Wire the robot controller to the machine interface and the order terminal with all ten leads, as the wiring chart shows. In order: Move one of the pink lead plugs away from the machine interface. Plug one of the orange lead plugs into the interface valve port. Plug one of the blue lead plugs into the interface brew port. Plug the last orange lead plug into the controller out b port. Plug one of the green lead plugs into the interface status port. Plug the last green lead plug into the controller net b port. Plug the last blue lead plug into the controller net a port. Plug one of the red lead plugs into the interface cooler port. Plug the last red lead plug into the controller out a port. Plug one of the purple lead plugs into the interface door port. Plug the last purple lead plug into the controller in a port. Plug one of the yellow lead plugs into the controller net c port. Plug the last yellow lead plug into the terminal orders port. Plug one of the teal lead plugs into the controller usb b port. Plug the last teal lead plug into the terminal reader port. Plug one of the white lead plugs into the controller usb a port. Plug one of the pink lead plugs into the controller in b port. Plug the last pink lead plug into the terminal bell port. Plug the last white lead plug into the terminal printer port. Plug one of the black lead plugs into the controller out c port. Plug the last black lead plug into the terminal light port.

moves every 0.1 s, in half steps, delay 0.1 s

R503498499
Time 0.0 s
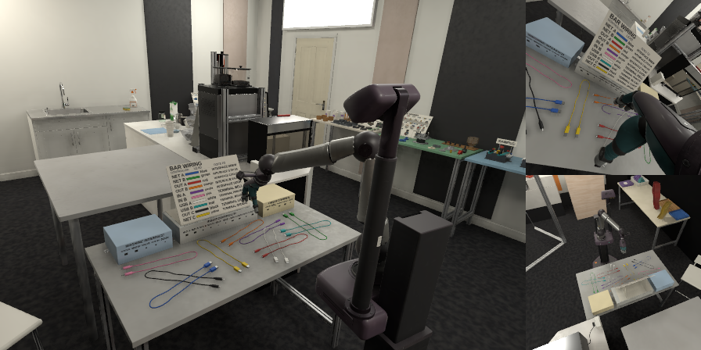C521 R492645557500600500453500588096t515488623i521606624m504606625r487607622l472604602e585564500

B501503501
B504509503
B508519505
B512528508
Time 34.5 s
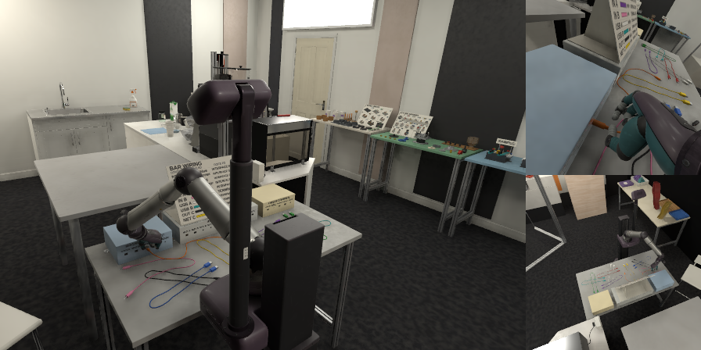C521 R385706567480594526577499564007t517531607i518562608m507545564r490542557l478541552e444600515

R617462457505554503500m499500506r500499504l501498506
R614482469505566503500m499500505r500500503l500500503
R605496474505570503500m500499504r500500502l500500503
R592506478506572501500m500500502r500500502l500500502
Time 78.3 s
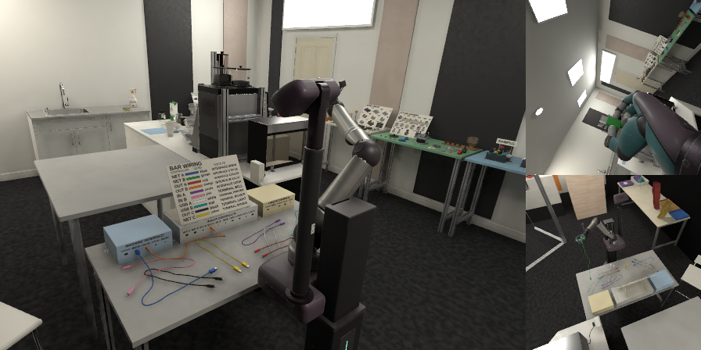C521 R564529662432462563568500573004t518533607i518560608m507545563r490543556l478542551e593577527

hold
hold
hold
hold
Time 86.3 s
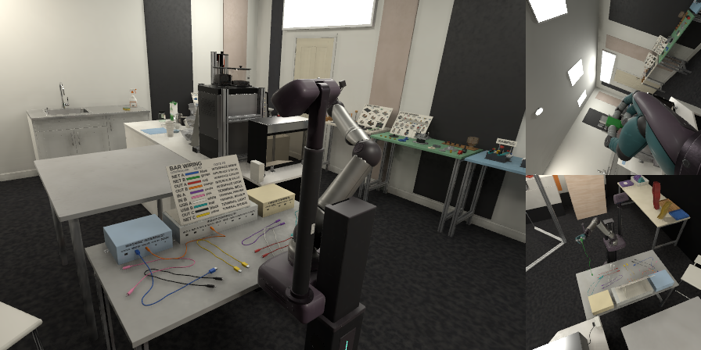C521 R564529662432462563568500573004t517533607i518560608m507545563r490543556l478542551e593577527

hold
hold
hold
hold
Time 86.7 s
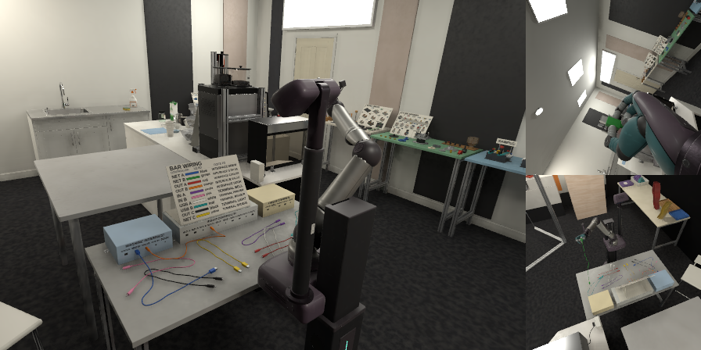C521 R564529662432462563568500573004t517533607i518560608m507545563r490543556l478542551e593577527

hold
hold
hold
hold
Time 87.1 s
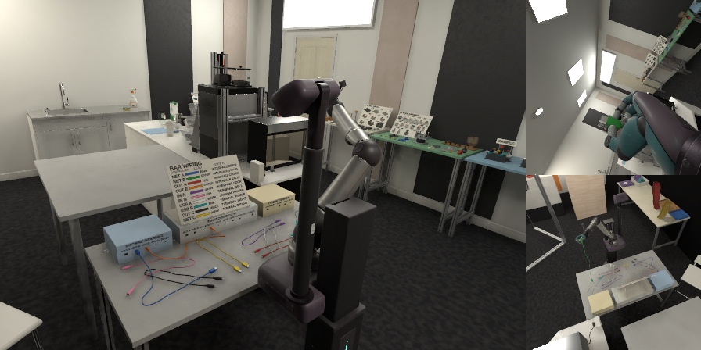C521 R564529662432462563568500573004t517533607i518560608m507545563r490543556l478542551e593577527

hold
hold
hold
hold
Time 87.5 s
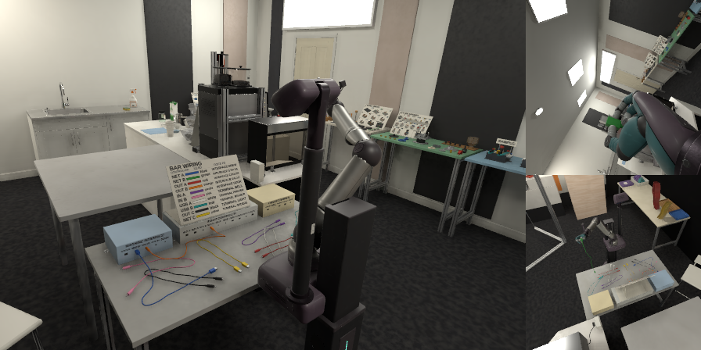C521 R564529662432462563568500573004t518533607i518560608m507545563r490543556l478542551e593577527

hold
hold
hold
hold
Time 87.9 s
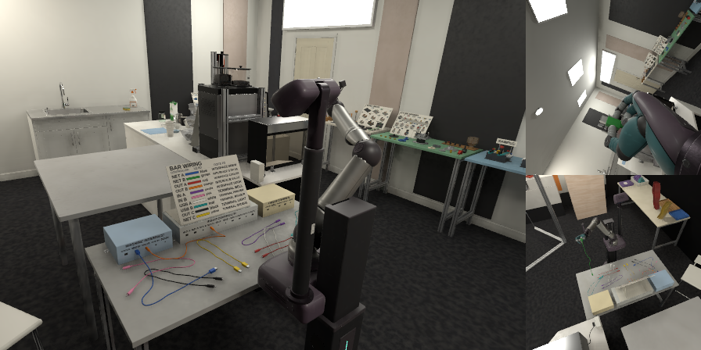C521 R564529662432462563568500573004t517533607i518560608m507545563r490543556l478542551e593577527

hold
hold
hold
hold
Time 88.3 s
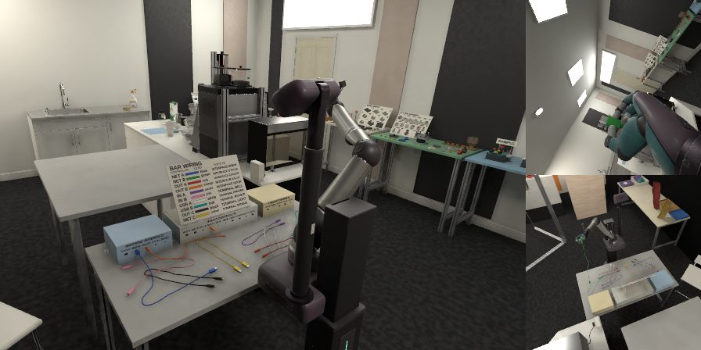C521 R564529662432462563568500573004t517533607i518560608m507545563r490543556l478542551e593577527

hold
hold
hold
hold
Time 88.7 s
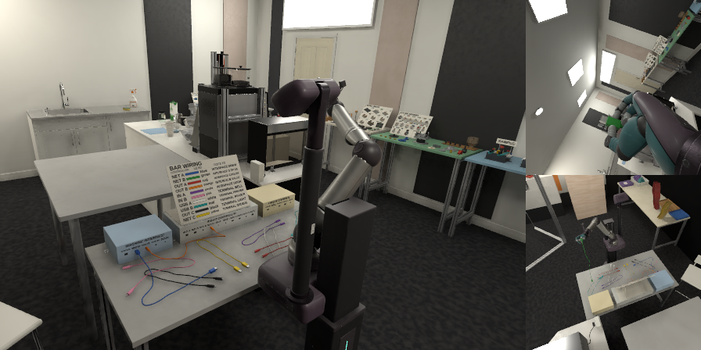C521 R564529662432462563568500573004t517533607i518560608m507545563r490543556l478542551e593577527

hold
hold
hold
hold
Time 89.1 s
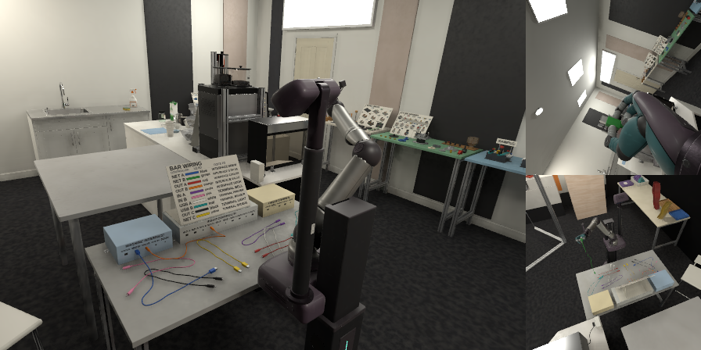C521 R564529662432462563568500573004t518533607i518560608m507545563r490543556l478542551e593577527

hold
hold
hold
hold
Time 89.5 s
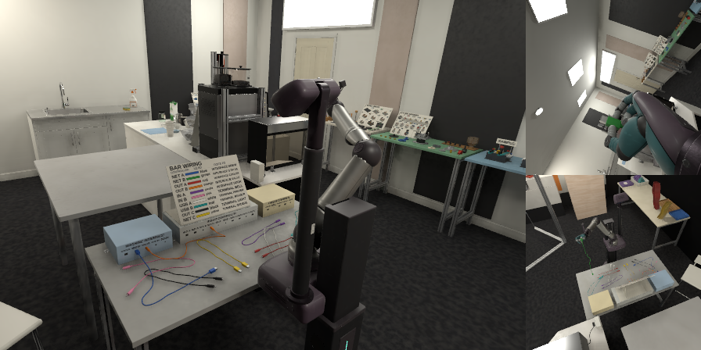C521 R564529662432462563568500573004t517533607i518560608m507545563r490543556l478542551e593577527

hold
hold
hold
hold
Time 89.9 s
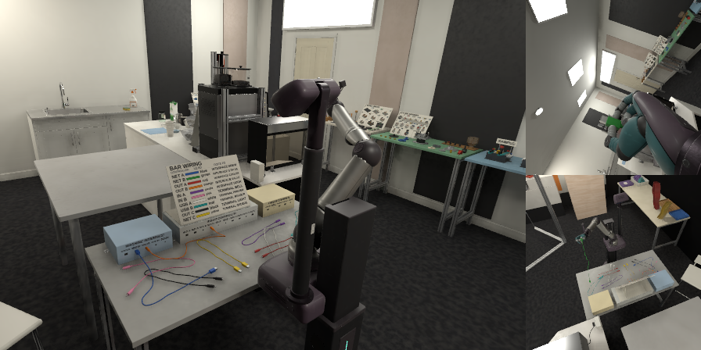C521 R564529662432462563568500573004t517533607i518560608m507545563r490543556l478542551e593577527

hold
hold
hold
hold
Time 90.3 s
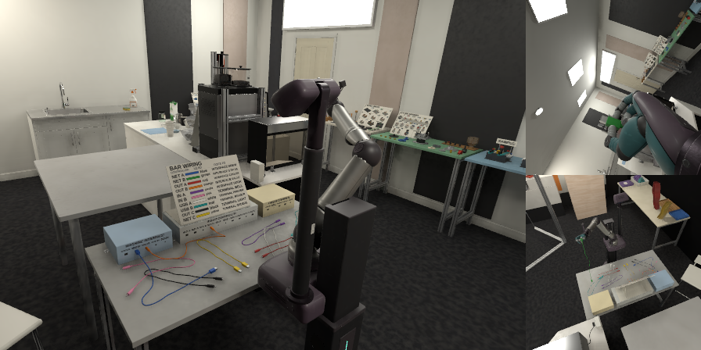C521 R564529662432462563568500573004t517533607i518560608m507545563r490543556l478542551e593577527

hold
hold
hold
hold
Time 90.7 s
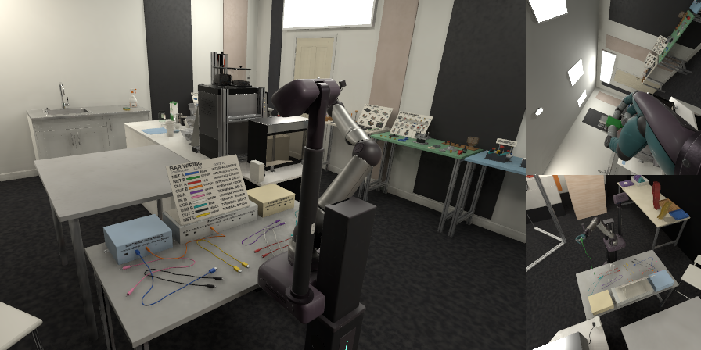C521 R564529662432462563568500573004t518533607i518560608m507545563r490543556l478542551e593577527

hold
hold
hold
hold
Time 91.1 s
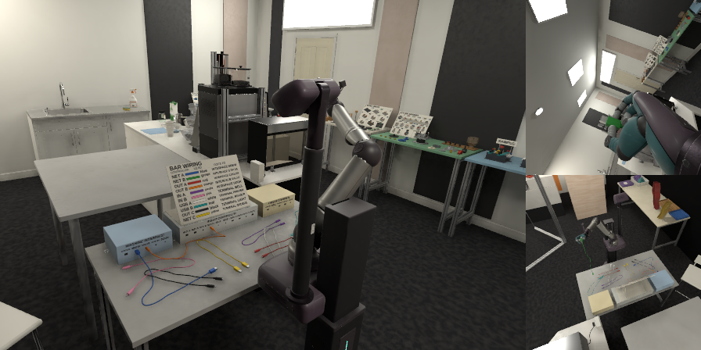C521 R564529662432462563568500573004t517533607i518560608m507545563r490543556l478542551e593577527

hold
hold
hold
hold
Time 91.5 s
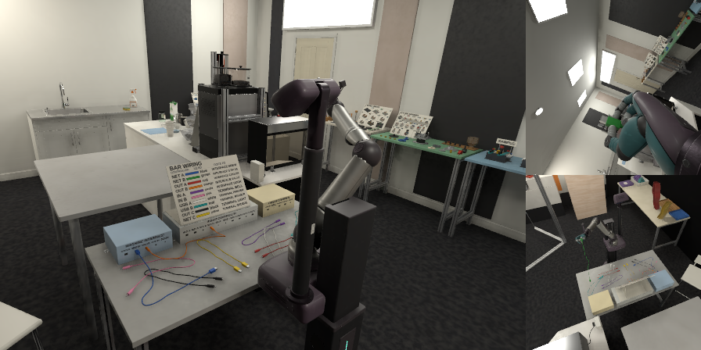C521 R564529662432462563568500573004t517533607i518560608m507545563r490543556l478542551e593577527

hold
hold
hold
hold
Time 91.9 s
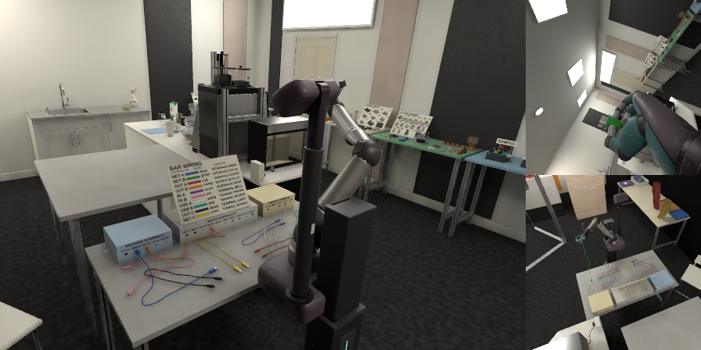C521 R564529662432462563568500573004t517533607i518560608m507545563r490543556l478542551e593577527

hold
hold
hold
B501504500
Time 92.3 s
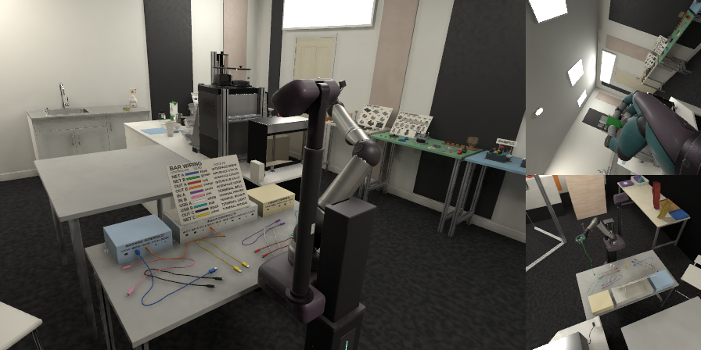C521 R564529662432462563568500573004t517533607i518560608m507545563r490543556l478542551e593577527

B502514500
B504529500
R490496493 B506543500
B507553500
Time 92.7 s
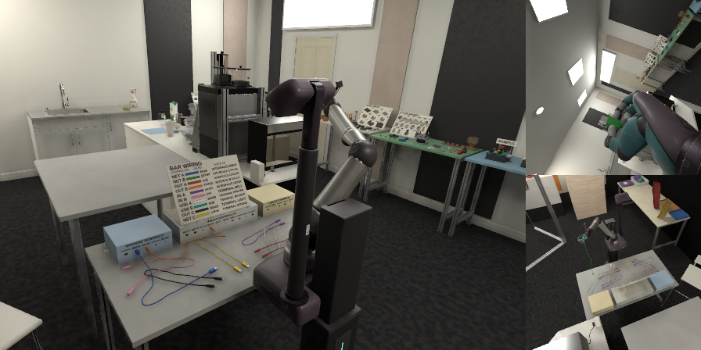C521 R555529657432462563568500573004t517533607i518560608m507545563r490543556l478542551e583577521

B508557500
B508556500
B507551500
B506542500
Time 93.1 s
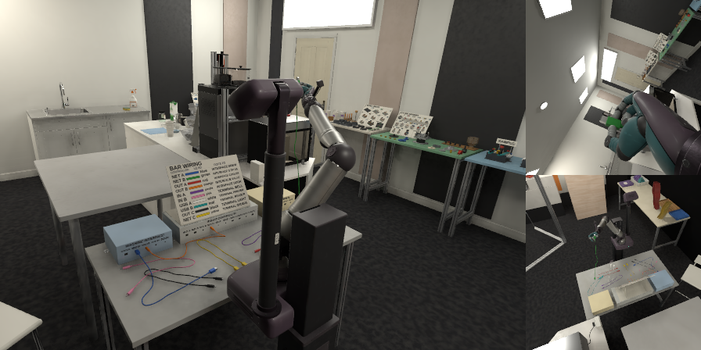C521 R533529644432463563568500573004t517533607i518560608m507545563r490543556l478542551e563577509

B504530500
B502515500
hold
hold
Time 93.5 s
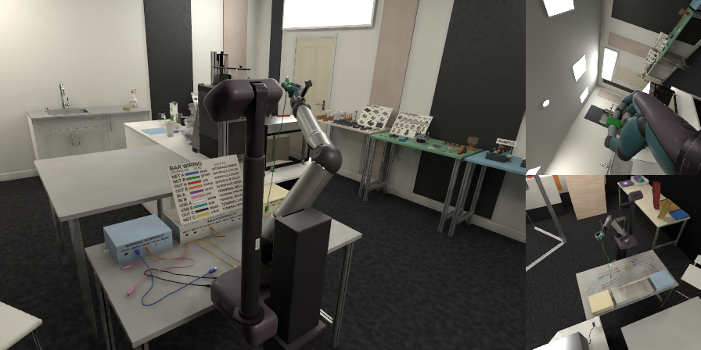C521 R526529640432462563568500573004t518533607i518560608m507545563r490543556l478542551e555577505

hold
hold
hold
hold
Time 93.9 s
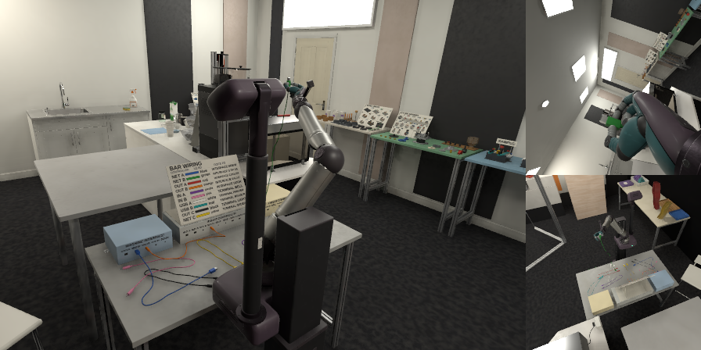C521 R527529640432462563568500573004t518533607i518560608m507545563r490543556l478542551e556577505

hold
hold
hold
hold
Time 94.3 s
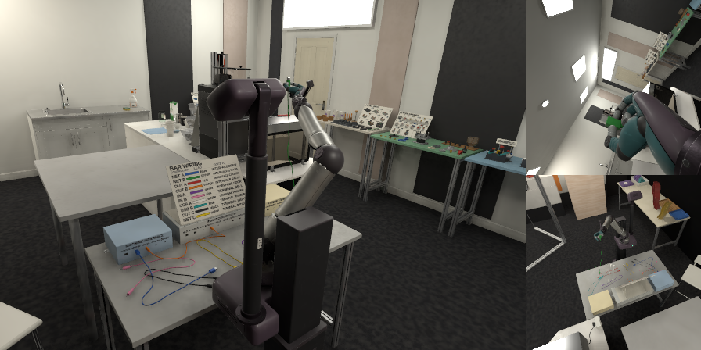C521 R527529640432462563568500573004t517533607i518560608m507545563r490543556l478542551e556577505

hold
hold
hold
hold
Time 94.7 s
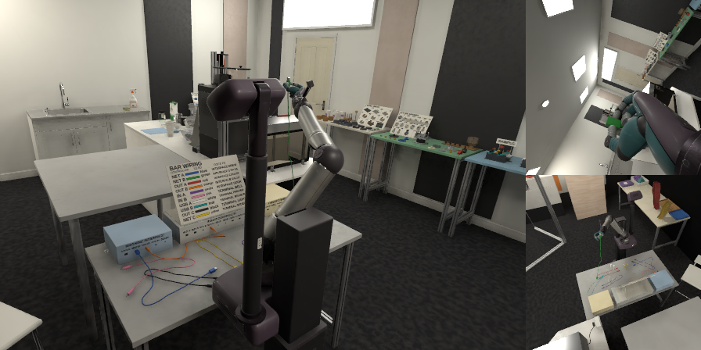C521 R527529640432462563568500573004t517533607i518560608m507545563r490543556l478542551e556577505

hold
hold
R491502491497494497500
R483504485496488494500
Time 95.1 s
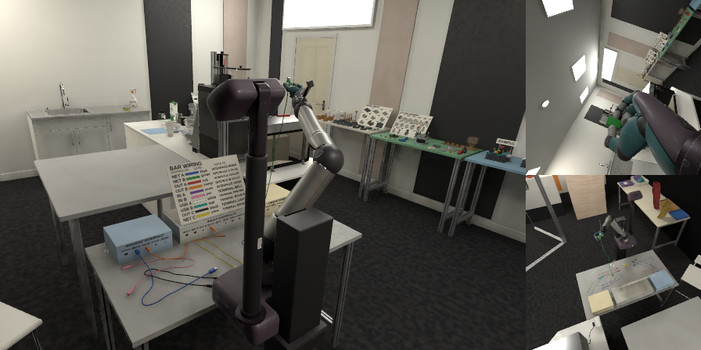C521 R527529640431463563567500574004t517533607i518560608m507545563r490543556l478542551e556577505

R473506477493482490500
R467508471490476489500
R464510468489472486500
R463510465490470484500t501508497i501492496
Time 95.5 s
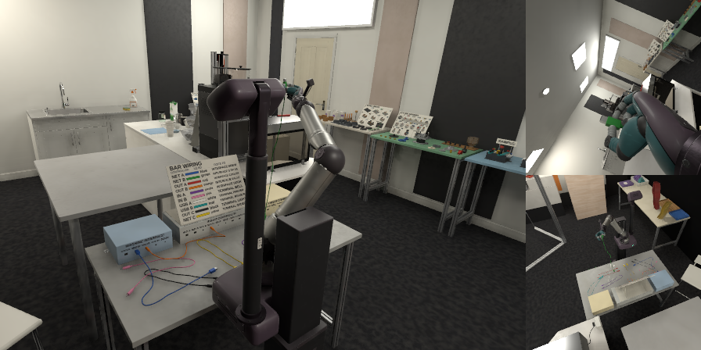C521 R521531635421471554557500582004t517533607i518560608m507545563r490543556l478542551e556577502

R460512464491470482500t502509496i502491495
R456512462490468480500t501511495i502489494
R449514459489462477500t501507497i501493496
R444514454490458473500t501508497i502492496
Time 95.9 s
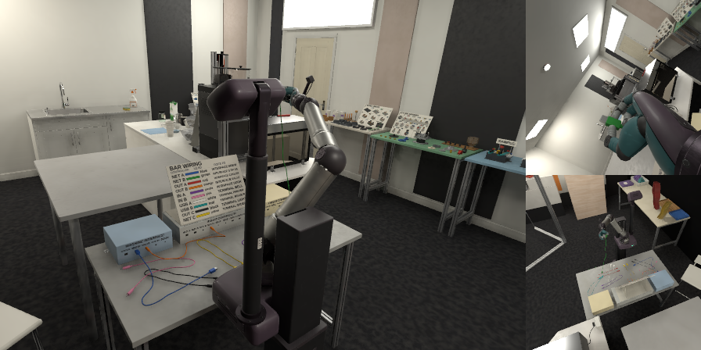C521 R513534628409484539539500592004t518533607i518559608m507545563r490543556l478542551e556577501

R439514452491454472500t501509496i502491495
R433514449494452471500t501511495i502490494
R432516447495450469500t501512494i502488493
R433516445497450468500t501514493i502487492
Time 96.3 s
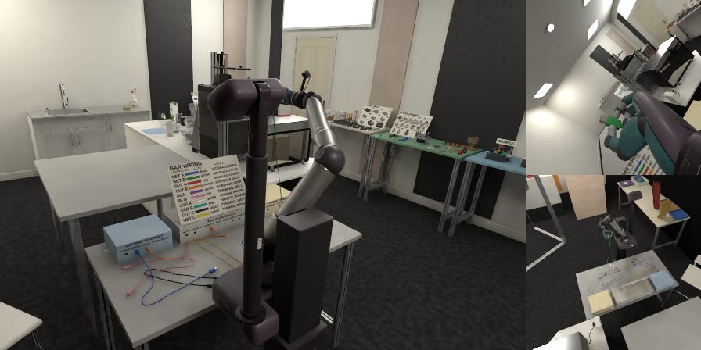C521 R501537618401502511511500599004t518533607i518560608m507545563r490543556l478542551e556578505

R435514446500450467500t502515492i503486491
R433514449502452468500
R436514453505456471500
R441512455505460474500t501515492e480510552
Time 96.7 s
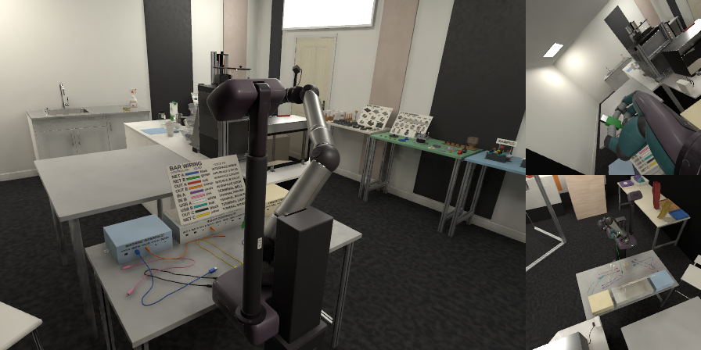C521 R489541608404522482482500598004t519533607i518559608m507545563r490543556l478542551e553579515

R453510463506468478500t501513493i503487492
R463508470506474483500t500509496i502491495
R469506477504478486500t499507497i500493496
R471508478505480489500t500507497
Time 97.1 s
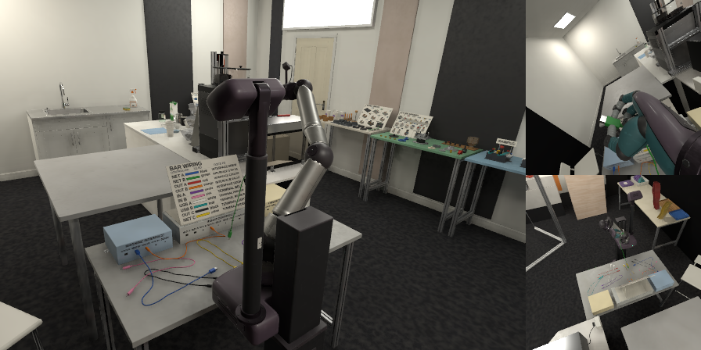C521 R482543602412533467465500594004t518533606i519559608m507545563r490543556l478542551e550580522

R473520481505480489500
R477538483505482489500
R484558488503488493500
R484570488503492495500
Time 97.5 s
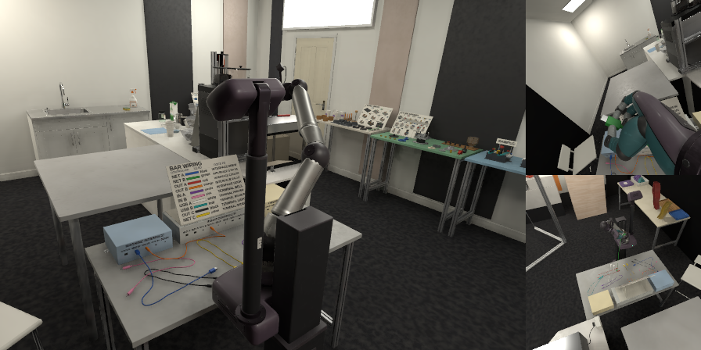C521 R478550599418540459455500589004t518533607i518560608m507545563r490543556l478542551e549581524

R469566477
R441554462
R410552447e510486450
R390556438
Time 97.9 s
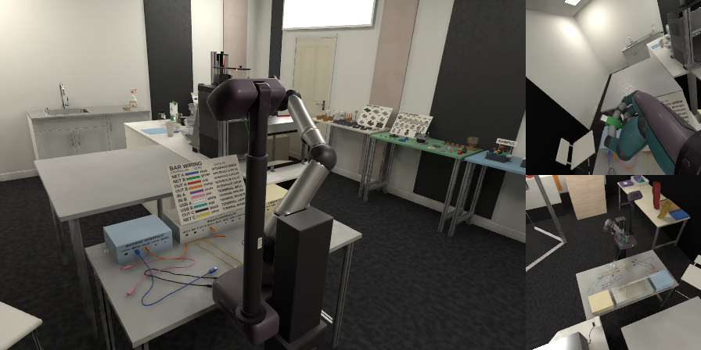C521 R469561594419541457453500588004t518533607i518560608m507545563r490543556l478542551e553580517

R381560434
R380560431t501508496i502491495
R383558435501500498500t501510495i502490494
R385560438t501512495i502489494
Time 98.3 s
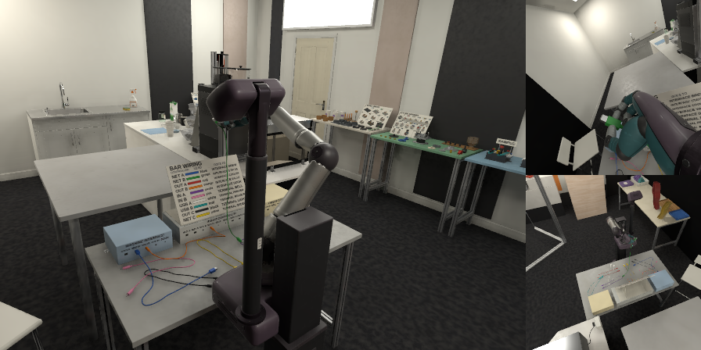C521 R448572582419541457453500588004t518533607i518560608m507545563r490543556l478542551e552576510

R387560439t501513494i502488493
R387564434t501514493i503486492
R383568433501500498500t501515492i503486491
R379576433
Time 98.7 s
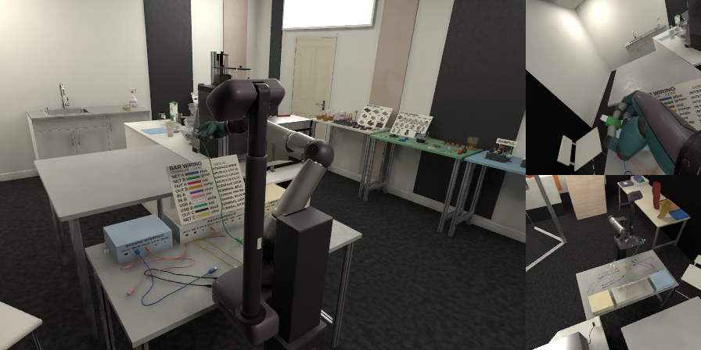C521 R427583570420542457453500588004t518533607i518560608m507545563r490543556l478542551e547573508

R378580435502500496500
R383582435502502496500
R389586440503504497500
R395590445504508495500
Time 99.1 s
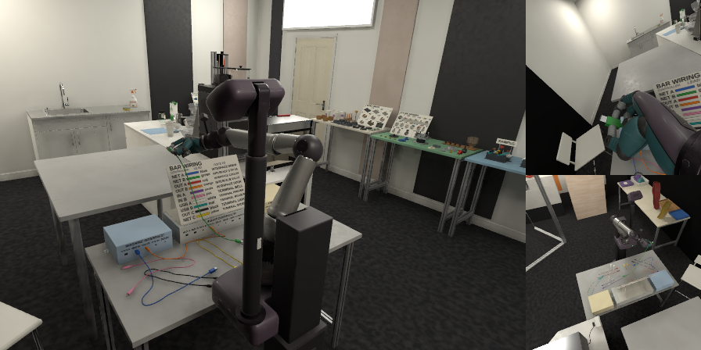C521 R406598559421544458453500588004t518533606i520560608m507545563r490543556l478542551e537570512

R406598450504512495500
R418604453505516494500
R437604460505518494500
R454596466504520491500
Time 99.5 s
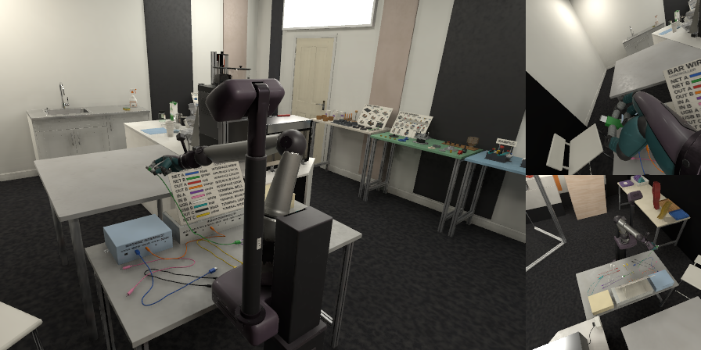C521 R390617550419548465460499592004t518533606i520560608m507545563r490543556l478542551e523567514

R464588472504522491500
R470584475503524493500e420488478
R473582478505524494500e430498503
R476586485504526491500e434510529
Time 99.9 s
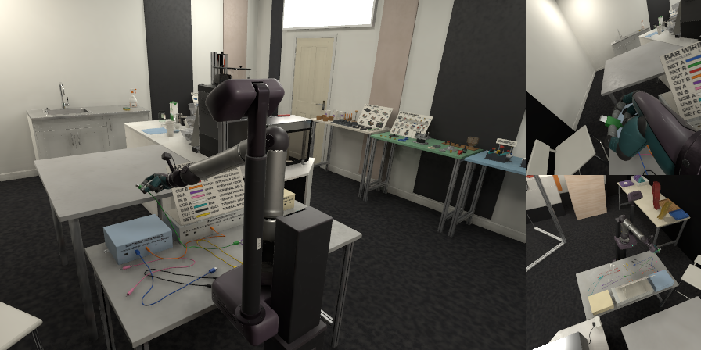C521 R383633546417552477473499596004t518533606i520560608m507545563r490543556l478542551e509566511

R479604484506532487500e422522550
R482626481505538485500
R488644479504544482500
R491650482502546481500
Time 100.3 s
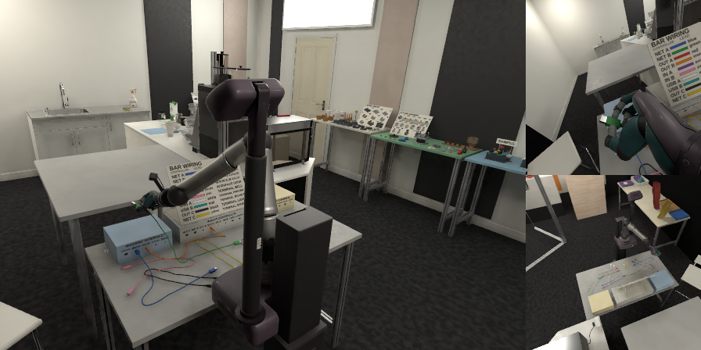C521 R380654544419559497494497600004t517533606i520560608m507545563r490543556l478542551e493571522

R489650486502550481500
R483648490502552481500
R479638493500554480500
R478628494498554481500t503515492e362614513
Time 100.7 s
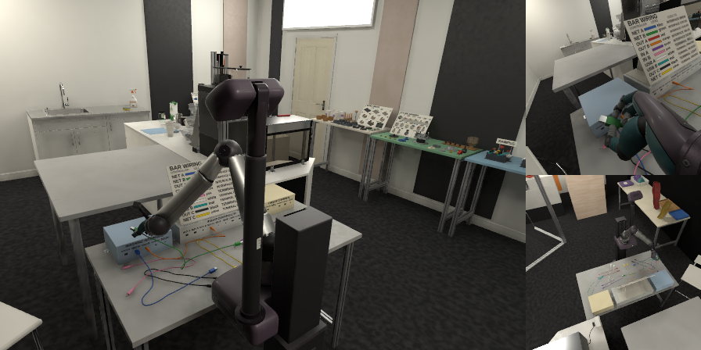C521 R377681543430568521524495597004t517533606i520560608m507545563r490543556l478542551e466588530

R478612501495554482500
R476600504493552481500t503513493i501487492
R473582510492552483500t502509496i500491495
R470568513490552484500t502506497i500493496
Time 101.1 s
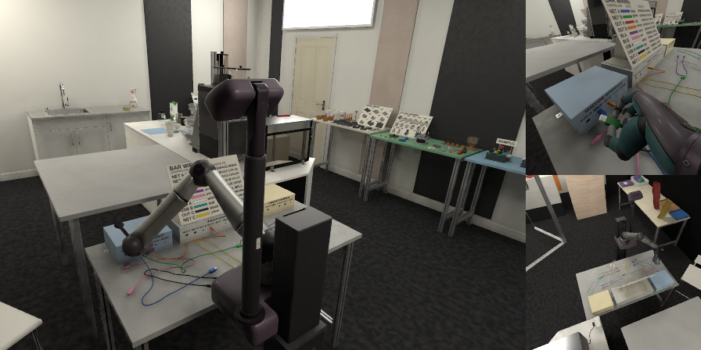C521 R373700545448576539554494584004t519533607i519560608m507545563r490543556l478542551e446607529

R468556521487552485500
R467550524485550484500t501508496
R468544527484544486500t500509496i501491496
R472540527484536488500t500511495i501490495
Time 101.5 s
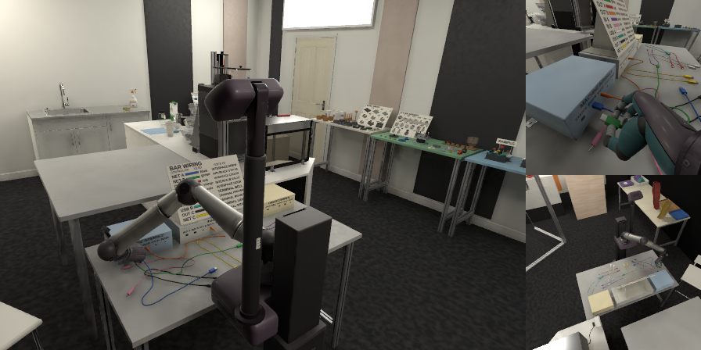C521 R367711549469584545577494564004t519533607i519559608m507545563r490543556l478542551e436624526

R478530523485524491500t501512494i502489494
R485522517486514491500t501514493i502487493
R491510509t501515492i503486492
Rt501512494i502489494
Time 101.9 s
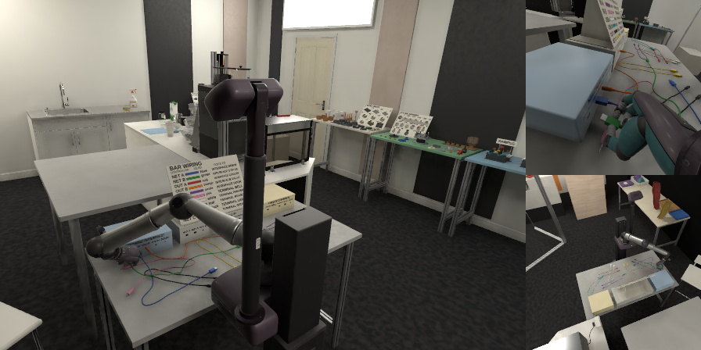C521 R364716552480589541583494555004t519533607i518559608m507545563r490543556l478542551e432635524

Rt500507497i501493497
R504498502
hold
hold
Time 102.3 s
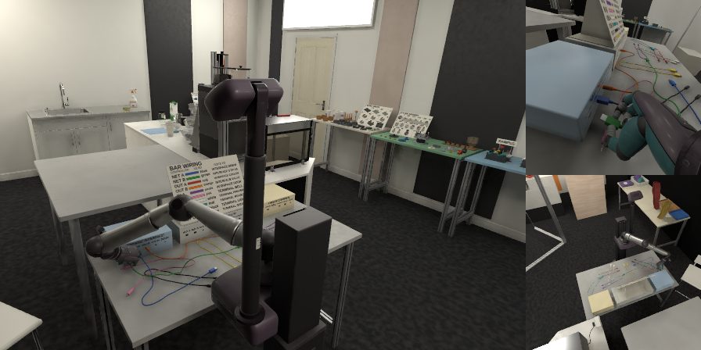C521 R364716552480589540583494555004t519533607i518559608m507545563r490543556l478542551e432635524

hold
hold
hold
hold
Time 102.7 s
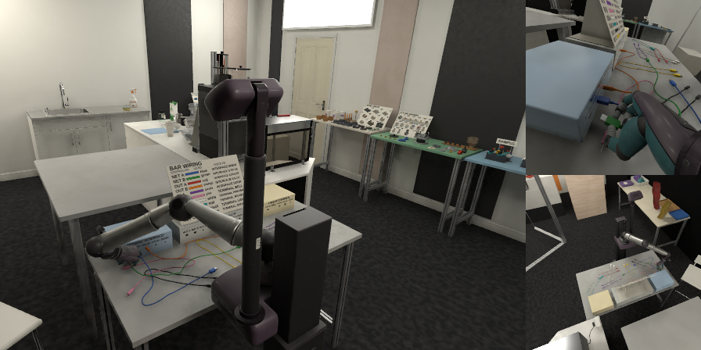C521 R364716552480589541583494555004t519533607i518559608m507545563r490543556l478542551e432635524

hold
hold
hold
hold
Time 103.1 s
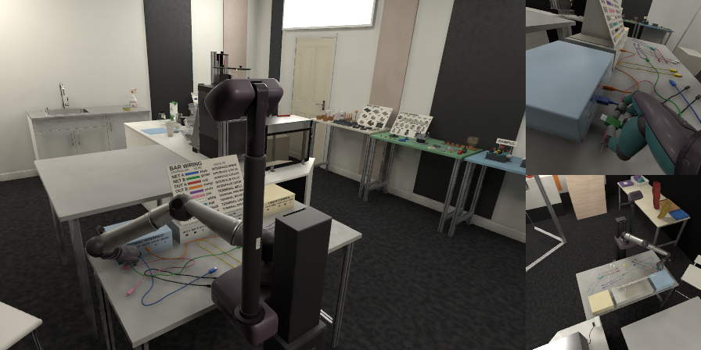C521 R364716552480589541583494555004t519533607i518559608m507545563r490543556l478542551e432635524

R501498503496494498500
R499496506495490496500
R498494510492484494500
R497496512493482492500
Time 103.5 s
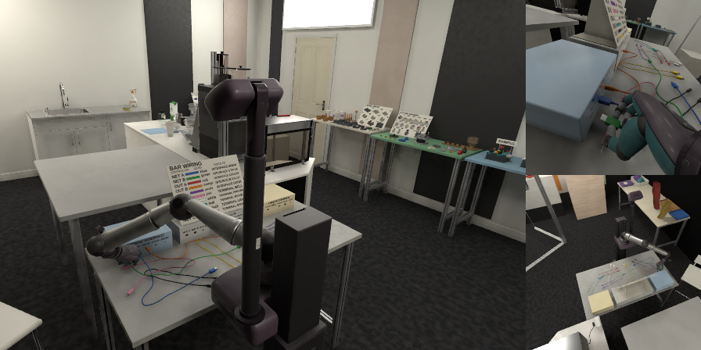C521 R364716553480591537580494560004t519533607i518559608m507545563r490543556l478542551e433634525

R494496513492482494500
R494496513494484495500
R492494512
R492496512
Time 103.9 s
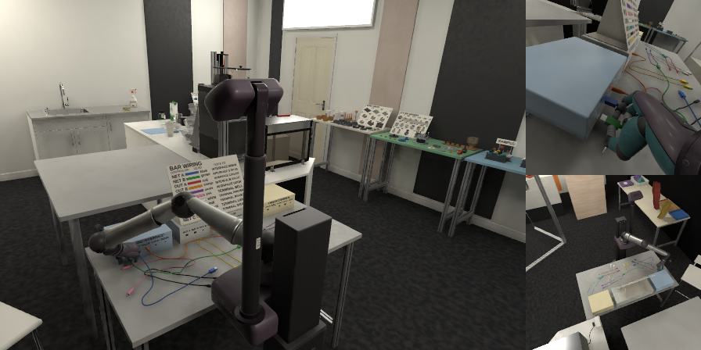C521 R362716555480593531574493567004t519533607i518559608m507545563r490543556l478542551e434633527

R490498511
R493500510
Rt499507496
Rt499509495i501492495
